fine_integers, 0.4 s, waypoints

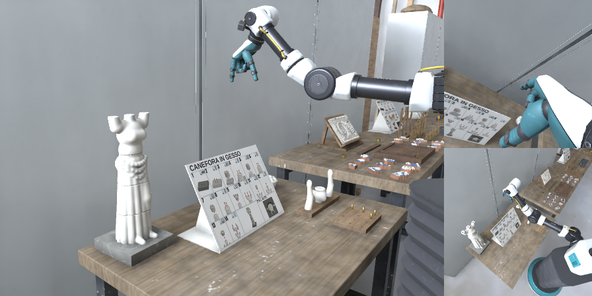R 471 -659 538, -8 4 -100, 59 -81 -7, 72, tips 15 -12 123, 16 106 124, 6 44 75, -10 40 66, -21 39 60. Base. Camera 724 651 585, -13 -97 -22, -99 13 1
47075,-65855,53824,-29306,-9537,935,7165,1549,-1186,12283,1559,10586,12362,632,4374,7474,-993,3981,6622,-2117,3873,5999,0,0,0

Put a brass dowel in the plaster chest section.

46981,-65750,53886,-29314,-9538,937,7213,1544,-1189,12281,1598,10601,12408,625,4392,7519,-1003,3955,6633,-2053,3880,6017,-8309,1666,-2319
